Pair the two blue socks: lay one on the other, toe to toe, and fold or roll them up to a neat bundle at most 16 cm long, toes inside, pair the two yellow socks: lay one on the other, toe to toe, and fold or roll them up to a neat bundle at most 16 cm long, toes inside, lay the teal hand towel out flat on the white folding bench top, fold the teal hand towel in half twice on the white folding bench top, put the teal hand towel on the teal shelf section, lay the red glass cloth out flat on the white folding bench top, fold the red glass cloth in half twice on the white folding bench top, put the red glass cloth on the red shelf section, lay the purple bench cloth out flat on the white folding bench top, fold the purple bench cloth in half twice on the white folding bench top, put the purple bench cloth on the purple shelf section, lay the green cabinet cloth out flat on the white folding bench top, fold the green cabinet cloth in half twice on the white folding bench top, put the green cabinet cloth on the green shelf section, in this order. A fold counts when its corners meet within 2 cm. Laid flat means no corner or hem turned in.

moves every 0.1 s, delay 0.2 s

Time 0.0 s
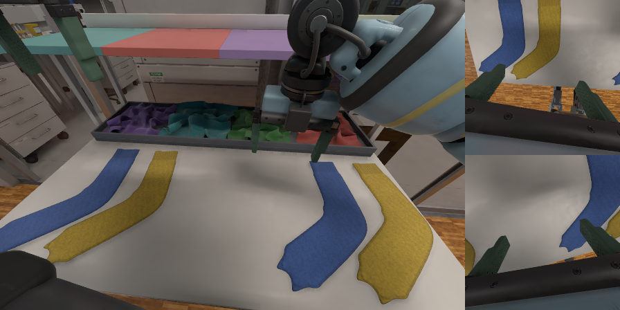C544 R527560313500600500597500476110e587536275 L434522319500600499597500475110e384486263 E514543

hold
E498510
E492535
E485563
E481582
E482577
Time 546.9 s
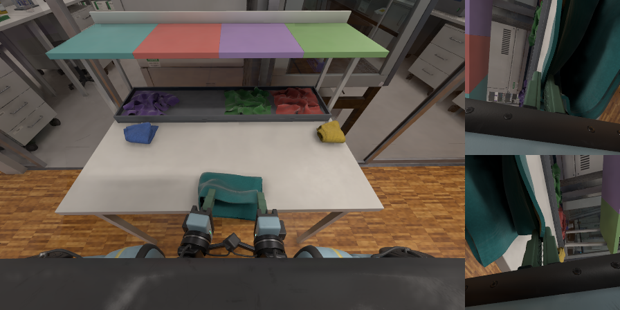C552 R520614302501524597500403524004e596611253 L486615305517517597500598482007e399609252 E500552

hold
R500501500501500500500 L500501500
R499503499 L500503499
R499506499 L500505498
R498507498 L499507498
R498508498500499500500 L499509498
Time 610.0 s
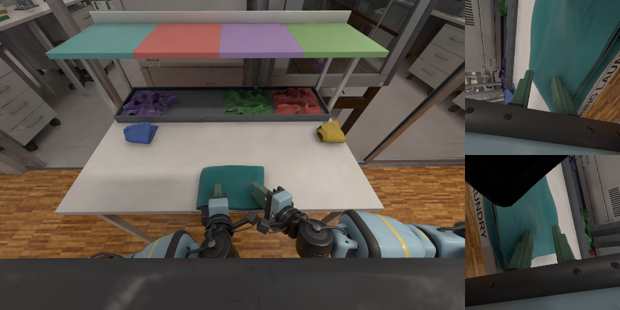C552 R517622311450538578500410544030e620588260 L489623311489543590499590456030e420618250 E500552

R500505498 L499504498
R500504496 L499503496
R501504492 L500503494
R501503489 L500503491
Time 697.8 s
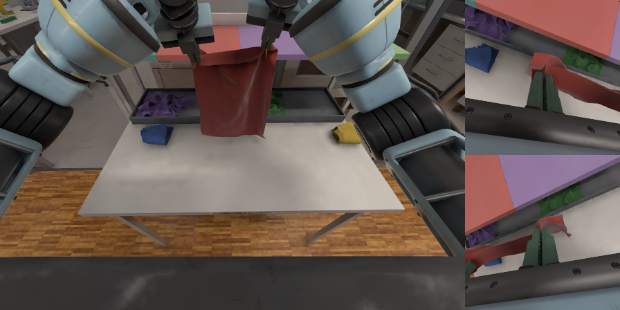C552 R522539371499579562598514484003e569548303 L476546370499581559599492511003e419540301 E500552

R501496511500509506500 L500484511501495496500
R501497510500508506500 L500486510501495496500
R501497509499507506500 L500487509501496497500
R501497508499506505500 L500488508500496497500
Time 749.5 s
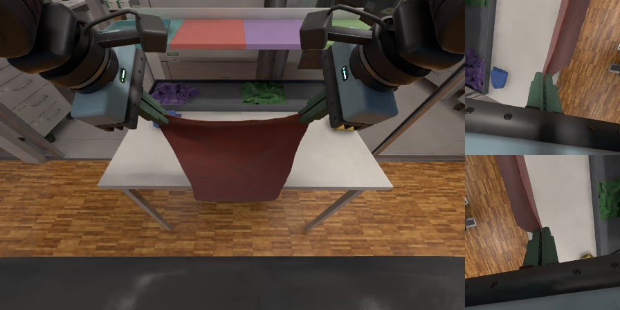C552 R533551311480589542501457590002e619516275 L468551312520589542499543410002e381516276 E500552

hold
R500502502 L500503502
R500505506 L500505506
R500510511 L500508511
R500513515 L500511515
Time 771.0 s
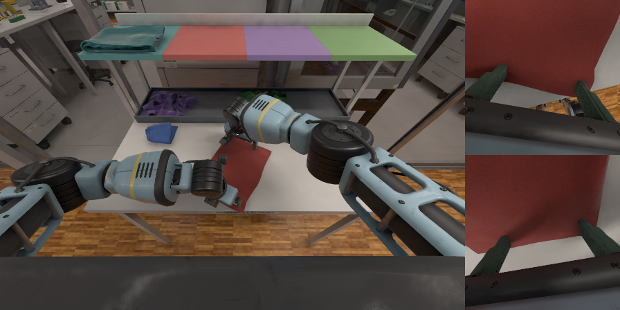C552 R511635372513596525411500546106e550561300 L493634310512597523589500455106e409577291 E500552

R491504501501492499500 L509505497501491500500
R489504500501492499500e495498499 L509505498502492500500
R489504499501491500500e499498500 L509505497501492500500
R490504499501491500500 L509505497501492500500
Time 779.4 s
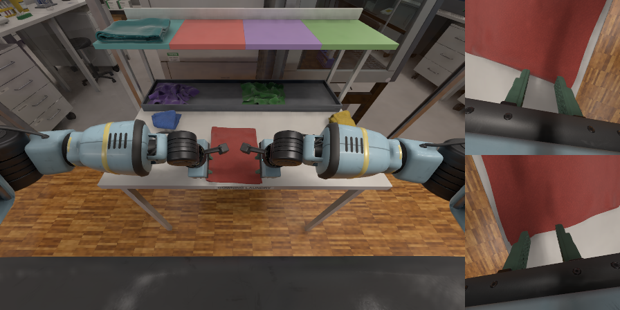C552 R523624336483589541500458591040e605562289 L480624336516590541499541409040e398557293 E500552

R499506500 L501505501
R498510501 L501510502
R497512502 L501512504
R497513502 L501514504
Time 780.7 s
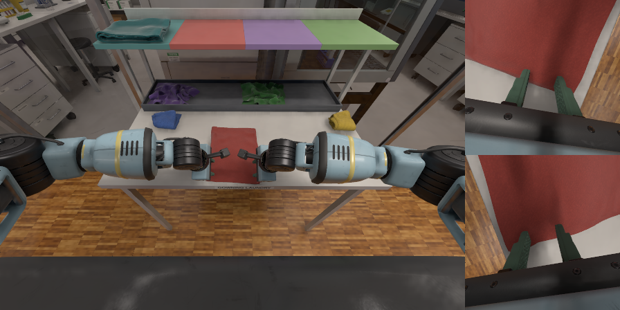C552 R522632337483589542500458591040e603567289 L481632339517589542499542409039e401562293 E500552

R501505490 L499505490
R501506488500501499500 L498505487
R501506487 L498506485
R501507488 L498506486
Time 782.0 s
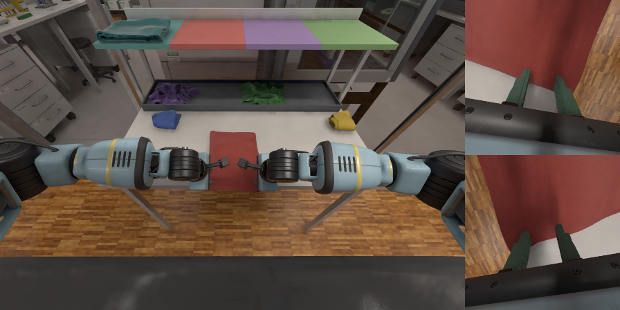C552 R522632329483589543501457590039e604568288 L481632330517590541499542409038e398563291 E500552

R503494497504499502500 L499493496505501498500e494497497
R503488497507498502500 L500487496508501498500
R502485496509499502500 L501484495510501498500
R501490492511500501500e507501495 L500491491511501499500
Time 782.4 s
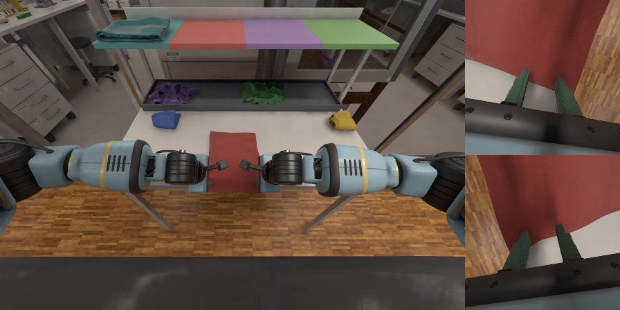C552 R522630328481587546501454589040e606568286 L481630328519587545499546411040e397563290 E500552

R500497488512499500500 L500497488512500500500
R500501484513499500500 L500501483513500500500
R500501481514500500500 L500501480514500500500
R499501480514501500500 L500502479514500500500
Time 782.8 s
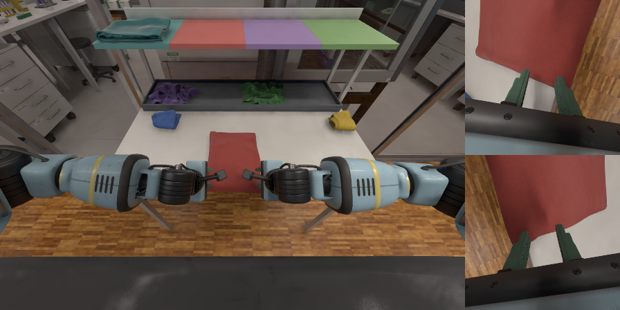C552 R523627324480578559500440580040e609569284 L481626324520578559499561420040e394565288 E500552

R499502480514500500500 L500502480514500500500
R499503483514500500500 L500503484514500500500e504518494
R500503488513500500500 L500503488513500500504e505516495
R500505493512500500500 L501505493512500500500e505515495
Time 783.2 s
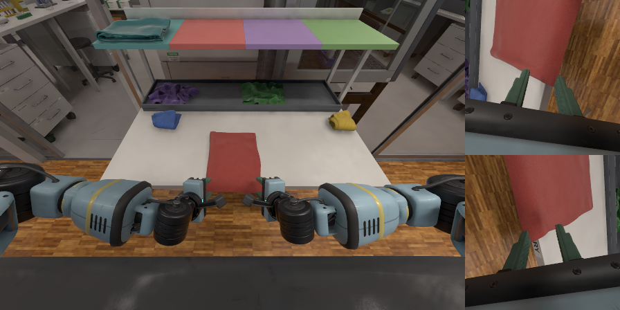C552 R522627316480564574500424565040e610577280 L481627315521564574499576435040e394573285 E500552

R500508496512500500505 L500508497512500500500e506516495
R500511498512500500500 L500512499512500500500e506516495
R500515498511500500500 L500515498511500500500
R500514499510500500500e494512495 L500513499510500500500
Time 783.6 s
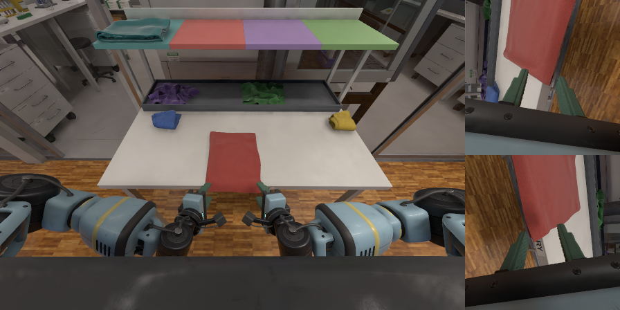C552 R522629313480549585500414551045e609584276 L481629313521549584499586450044e396579283 E500552

R500513499509500500500e494510496 L500513499509500500500
R500511499507500500500 L500511499506500500500
R500508499504500500503 L500507499504500500500
L500504499
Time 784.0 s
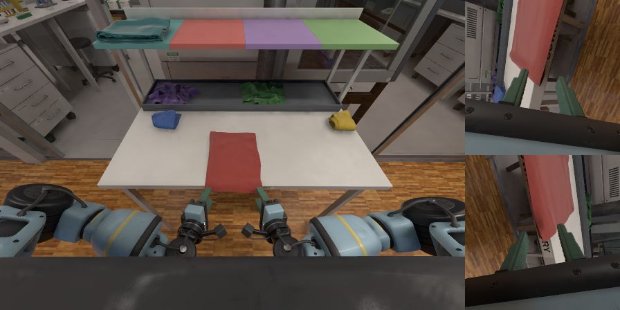C552 R522635312480537591500407537045e606589273 L481635312521537591499593463044e399586280 E500552

R500501500501500500495
R500501500500500500500
hold
hold
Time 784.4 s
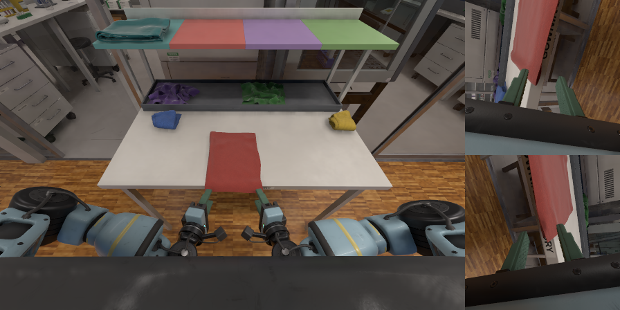C552 R522637312480534592500406535043e605591273 L481637312521534592499594465044e400588279 E500552

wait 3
L499500501
L499500502
hold
hold
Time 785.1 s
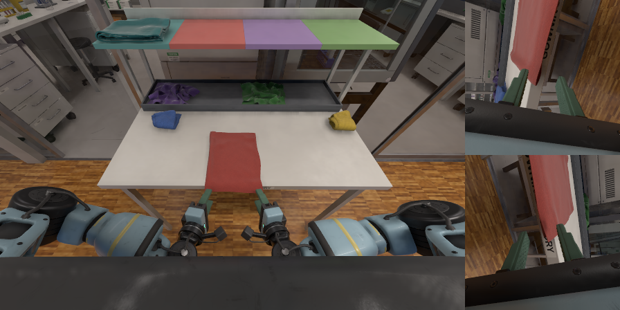C552 R522637312480534592500406535043e605591273 L481636312521534592499594465044e400588279 E500552

hold
R500499503 L500500502
R500499506 L500500505
R501499511 L500500510
R501498513501500500500 L500499513501500500500
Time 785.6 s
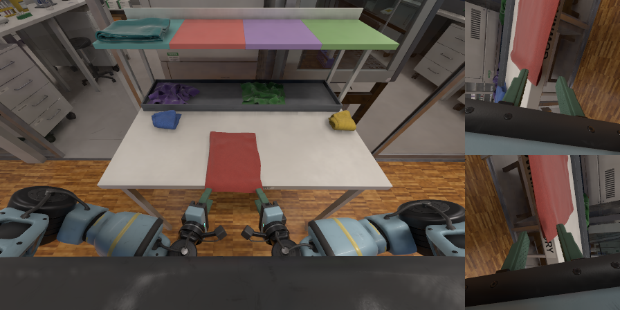C552 R522637313480534592500406535043e605591273 L481636313521534592499594465044e400588279 E500552

R500498514 L501499515
R500498513 L501499514e502494505
R500498510 L500499511
R500498507500501500495 L500499507500500500495
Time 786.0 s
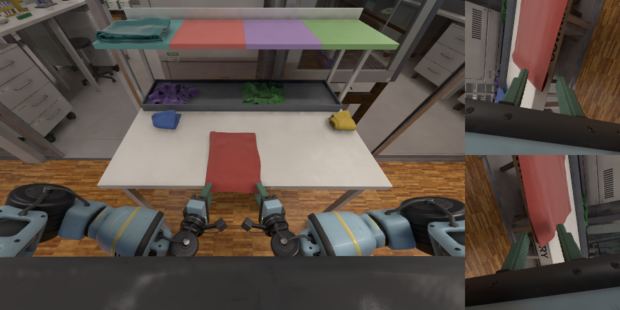C552 R523636319480534592500406534043e606590274 L481636319521534592499594466044e399586280 E500552

R500498504 L500498503
R499497501501500500495 L500497501500500499495
R500496500 L500496500
R500496499500500500495e501496503 L500496499500500500494
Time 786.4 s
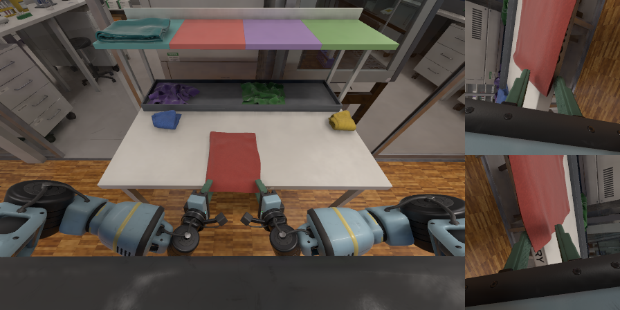C552 R522635321481533592500406534033e605589275 L481635321521533592499594466034e400585282 E500552

R500496499 L500497499
R500498499500500500492 L500498499500500500493
hold
R500501499500500500492 L500500499500500500492
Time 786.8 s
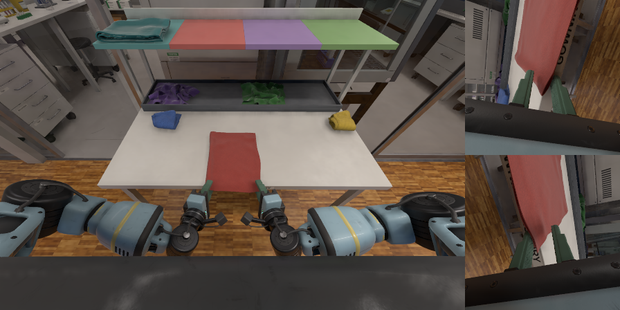C552 R522633321480533592500406534022e605588276 L481634321521533592500594466022e399584282 E500552

L500502499
R500502498500500500495 L500503498500500500494
R500503498 L500503499
R500503498500500500497 L500502499500500500497
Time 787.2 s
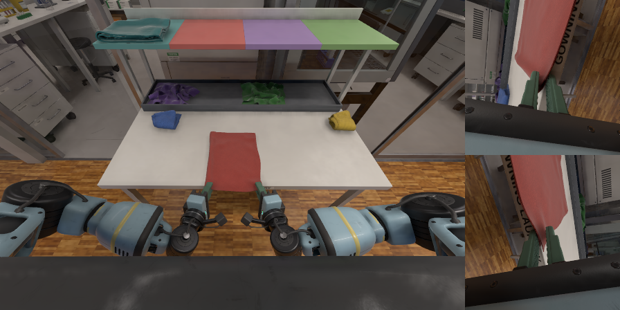C552 R522634321480533592500406534006e605588275 L481634321521533592500594466006e399584281 E500552

R500502499 L500502499
R500503499
hold
hold
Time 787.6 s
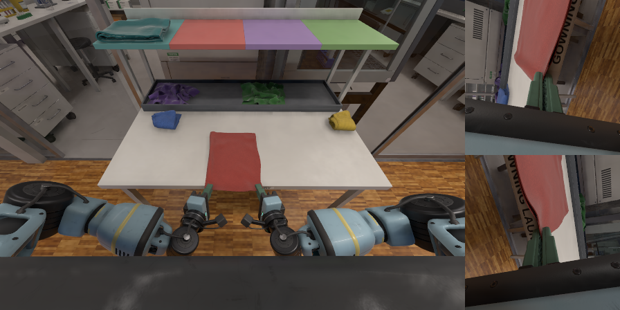C552 R523635320480533593500406533003e605589275 L481635320521533592500594466003e399585281 E500552

L500501500500500500509
L500502500500500500490
R500502499
hold
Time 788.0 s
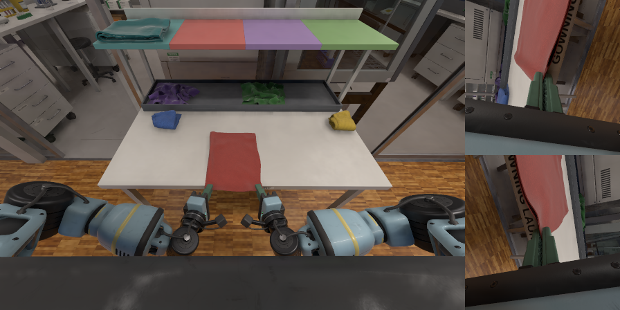C552 R522635320480532593500406533003e605589275 L481635320521533592500594467004e399585281 E500552

hold
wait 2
R500500500498500500500 L499499500498500501500
R500498500497500500500 L499496500497500501500
R500493501496499500500 L500491502496500500500
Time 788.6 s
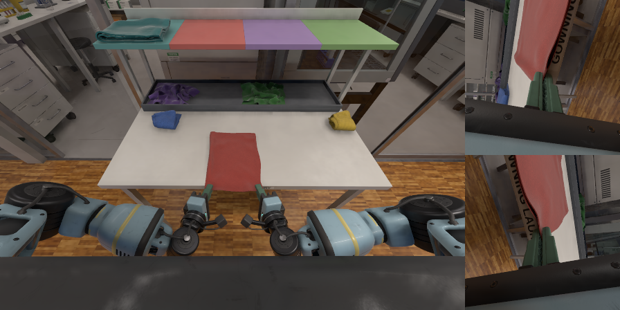C552 R522635320480532593501406533003e605589275 L481635320521533592500594467003e400586281 E500552

R500487502495499500500 L500487502495500500500e496488506
R500482503494500500500 L500483502494500500500e495484507
R500481504493500500500 L500480503494500500500e495483506
R500478505492500499500 L500478505493500500500e494482506
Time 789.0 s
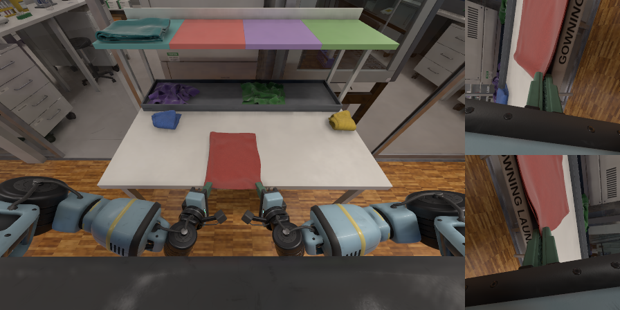C552 R522631320480538590500408539003e607586276 L481631321521539590499592461003e398582282 E500552

R500477504492500499500 L500477505492500500500e494481507
R500475504492500500500 L500475505492500500500e495479507
R500474505492500500500 L500474505492500500500
R500472506492500500500 L500472505491500500500
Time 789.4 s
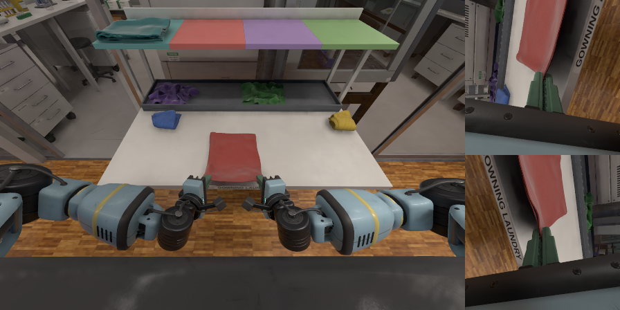C552 R522621322480548585500413549003e609579279 L481621322521548585499587451003e396574285 E500552

R499469507491500500500e502473511 L501468506491500500500
R500464509490500500500e502468512 L501463508491500500500
R500461509490500500500e502466510 L500461510490500501500
R500460509490500500500 L500460509490500501500
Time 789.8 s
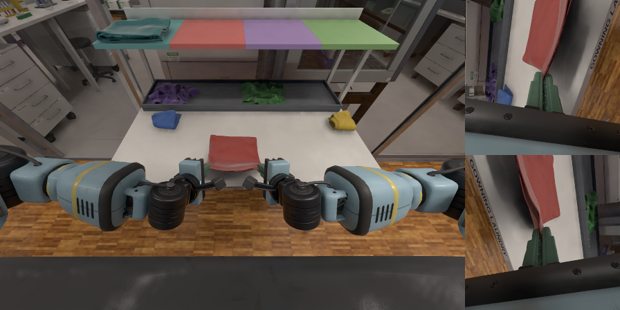C552 R522608325480559578500420560003e610569283 L481608325521558578499580440003e393564288 E500552

R500459508491500500500 L501460508491500500500
R500461507492500500500 L501461506491500500500
R500461506493500500500 L500461505492500500500e500470502
R499463505493500500500 L500463505493500500500e501471501
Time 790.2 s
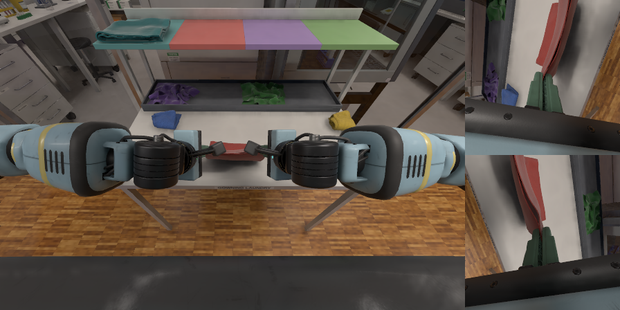C552 R522591329480569570500429570003e611556287 L481591329521569570499571430003e392550290 E500552

R499464505493500500500 L500463505494499500500
R499467504494500500500 L500466504494500500500
R500472502494500500500e497479502 L500471502494500500500
R500474499495500500500 L499474500494500500500
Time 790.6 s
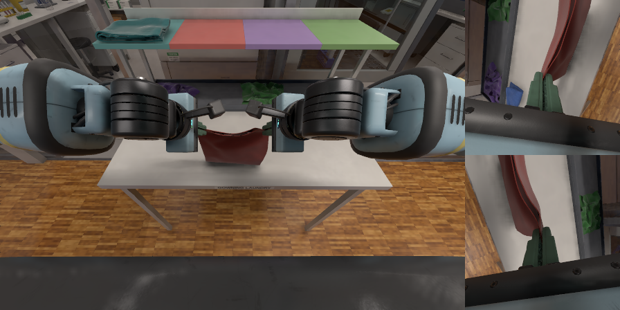C552 R522575331479575562500436577003e610545289 L481574331520575562499564423003e392538290 E500552

R500476496495500500500 L500476496495500500500
R500479493495500500500 L500479493495500500500
R500480491495501500500 L500481490495500500500
R500486489495500500500 L500486489496500500500
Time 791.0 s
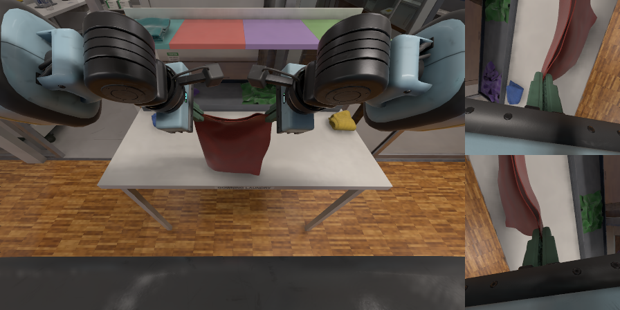C552 R522564330479580556500443582003e609537289 L481563330520580556499557418003e393531290 E500552

R500491487496500500500 L499491488496500500500
R500496485496500500500 L500496486495500500500
R500500483495500500500 L500500483495499500500
R500503481495500500500 L500503481496500500500e499495498
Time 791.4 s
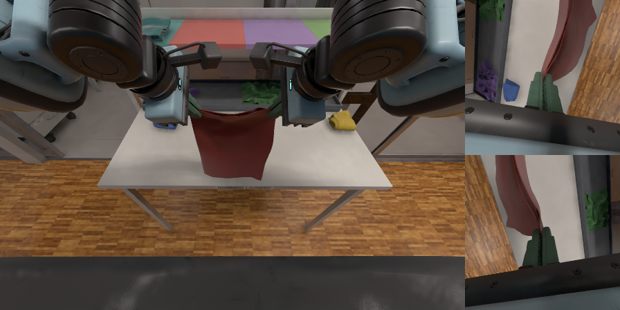C552 R522558325480583551500448585003e608533289 L481558325521584551499552415003e394527290 E500552

R501504480495500500500 L500504480496500500500
R501505483496500500500 L499504483496500500500
R500505488497500500500 L500505488496500500500
R499509493497500500500 L500509494497500500500
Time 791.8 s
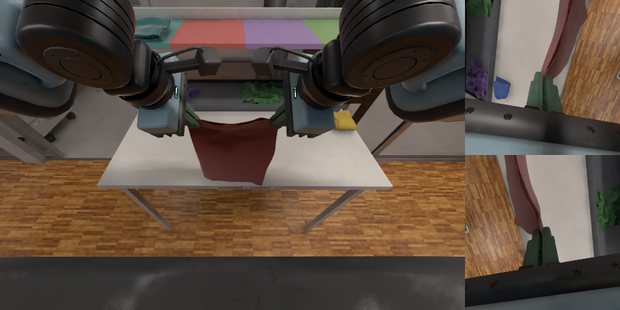C552 R522559316479587545500454589003e608532289 L481559317520587545499547412003e393526289 E500552

R500513497 L500513497498500500500
R500518499498500500500 L500518499498500500500
R500521500e503508499 L500522499498500500500
R500522500499500500500 L500523499
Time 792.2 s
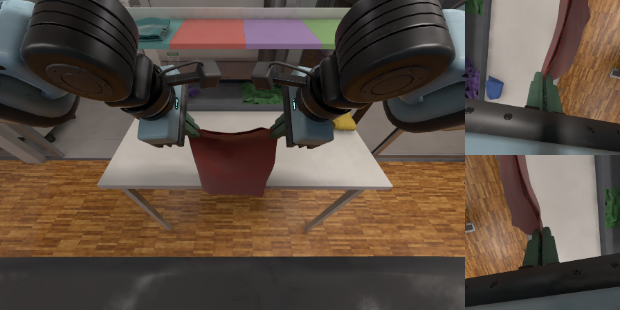C552 R522564314479588542500457590003e608534289 L481563314520588542499543410003e393527289 E500552

R501520499499500500500 L500520500499500500500
R501516499 L500516500
R500511500499500500500 L500511499
R500505500 L500505499
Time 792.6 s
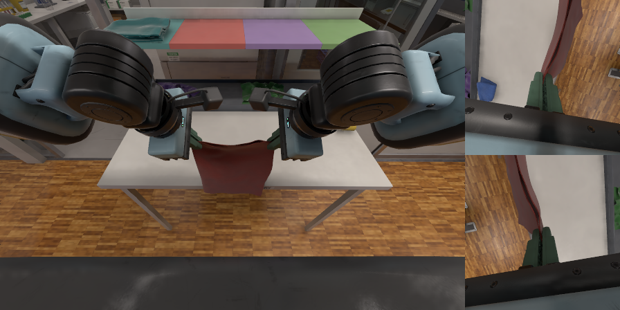C552 R522573314480589541500458591003e610538289 L481572314520589540499541409003e392532290 E500552

hold
hold
hold
hold
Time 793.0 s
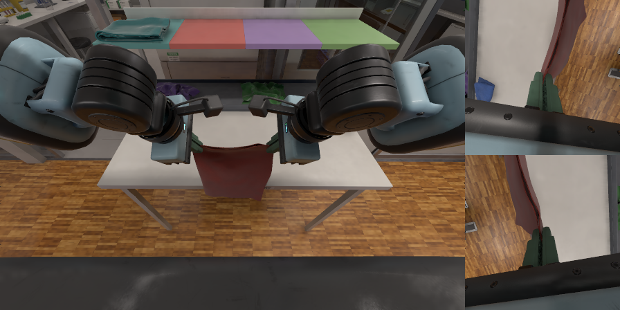C552 R522575314479589540500459591003e610540289 L481574314520589540499542409003e392534290 E500552

hold
hold
hold
hold
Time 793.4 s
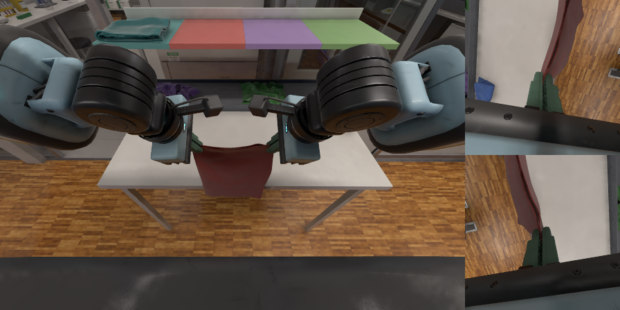C552 R522575314479589540500459591003e610540289 L481574314520589540499541409003e392534290 E500552

hold
hold
hold
hold
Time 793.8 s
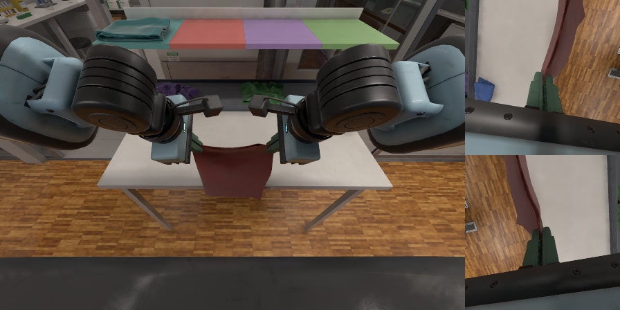C552 R522575314479589540500459591003e610540289 L481574314520589540499541409003e392534290 E500552

hold
hold
hold
R500503504 L500503504
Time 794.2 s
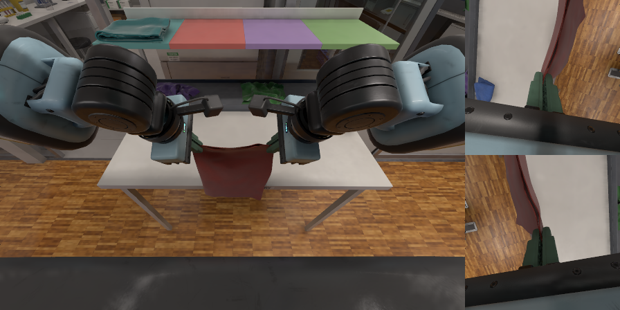C552 R522575314479589540500459591003e610540289 L481574314520589540499541409003e392534290 E500552

R500506509501500500500 L500506509
R500509514 L500510515
R501512519502500500500 L500513519501500500500
R501513522 L500514522502500500500
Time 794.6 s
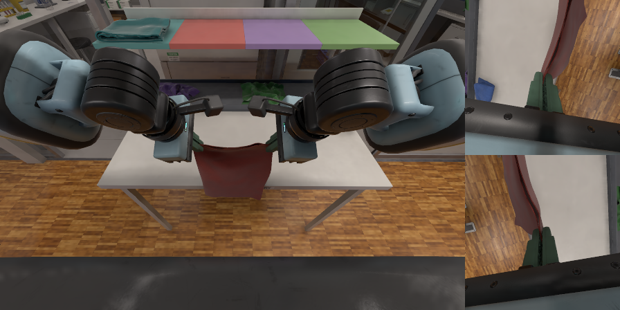C552 R522576316479589541500458591003e610541289 L481576316520589540499541409003e392535290 E500552

R501514523502501500500 L500514523502500500500e501506501
R500513523502500500500 L500513523502500500500
R500512523502500500500 L500512523502500500500
R500512524502500500500 L500513524502500500500
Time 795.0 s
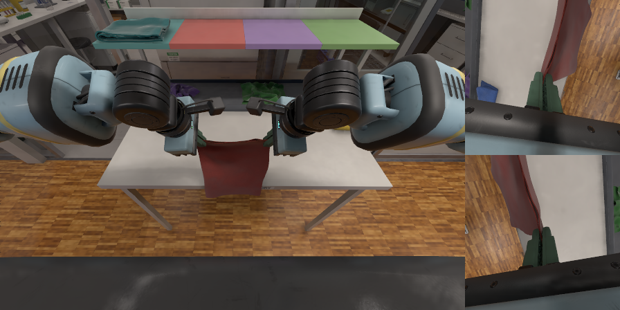C552 R523582326480588543501456590003e609545289 L481582326520588542499543410003e393539291 E500552

R500513525502500500500 L500513525502500500500
R500513526502500500500 L500513525502500500500
R501512526502500500500 L500512525502500500500
R501510525502500500500 L500511524502500500500
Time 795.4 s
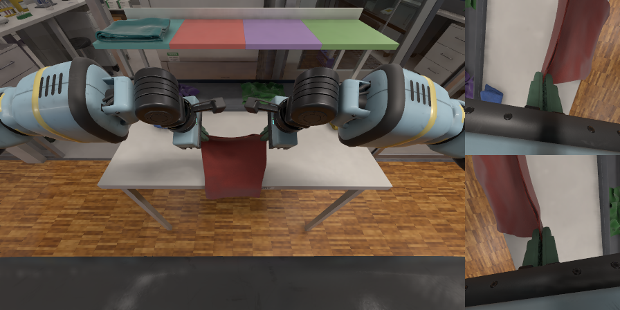C552 R523588336480587545500454589003e608548290 L481588336520587544499545411003e395542292 E500552

R501509523502500500500e495502503 L500509523502500500500
R500507523502500500500e495500503 L499508523502500500500
R500506523502500500500 L499507522502500500500
R500507523502500500500 L499507523
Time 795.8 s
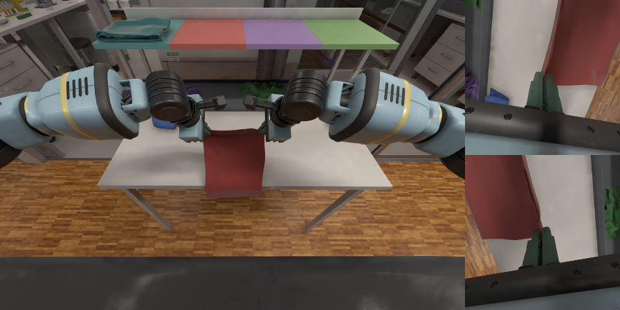C552 R523592347480586547500452588003e606550291 L481592347520586547499548412003e397545293 E500552

R500508523 L500508524502500500500e508502504
R500506523502500500500 L500507524
R501506523 L500506523502500500500
R500506521502500500500 L500506521
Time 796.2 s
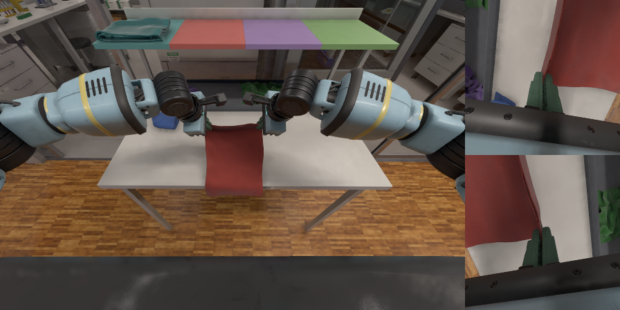C552 R523595357480585549500450587003e602552293 L481596357520585549499550413003e400547295 E500552

R500505519 L500505520502500500500
R500504516 L500504517
R500503514501500500500 L500504514
R500502510 L500502510
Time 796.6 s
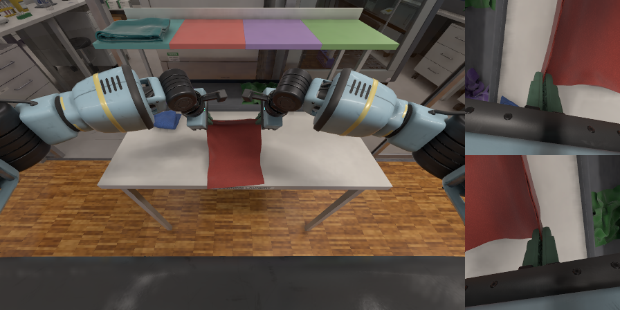C552 R523598366480584551500448586003e599553294 L481598366520584550498552414003e404549296 E500552

R501501507501501500500 L501501506501500500500
hold
hold
hold
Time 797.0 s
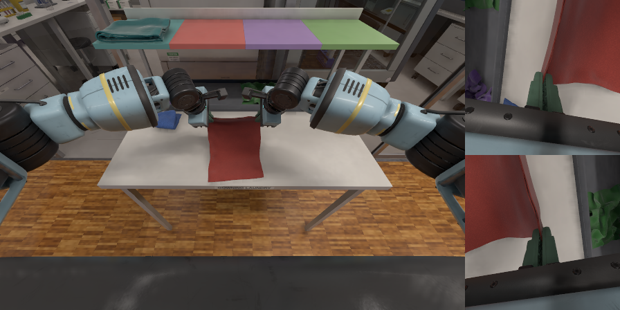C552 R523599370480583552501447585003e596554295 L481599370520584551498552415003e406550297 E500552

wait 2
R500501499 L500500498
R500501497501499501500 L500500495
R500501494 L500501491501500500500
R501501493501500500500 L501502488
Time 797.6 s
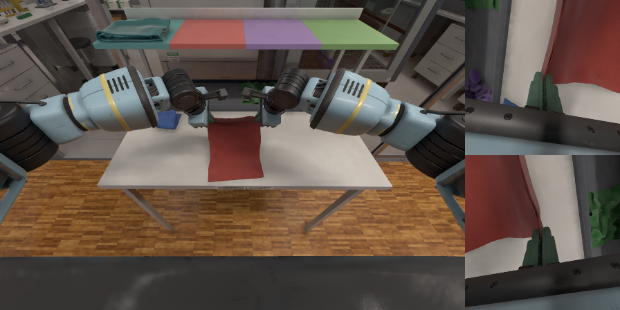C552 R523599370480583552501447585003e596554295 L481599369520583551499553415003e406550297 E500552

R502503492501500500500 L501503486501500499500
R502504491502500500500 L501503485502500500500e492499497
R501504490e507500497 L501503484502500500500
R501503490502500500500 L501502484502500500500
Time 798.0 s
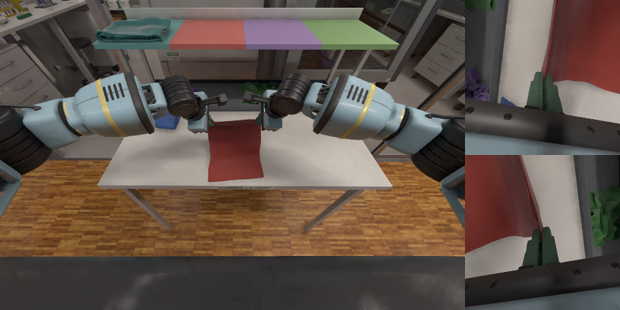C552 R524600366479582553500445584003e599555294 L482600364521582553499554416003e404550296 E500552

R501504490502500500500 L501504485502500500500
R501509488502500500500 L501508485502500500500
R502511486503500500500 L501511484503500500500
R502512485504500500500 L501513483503500500500
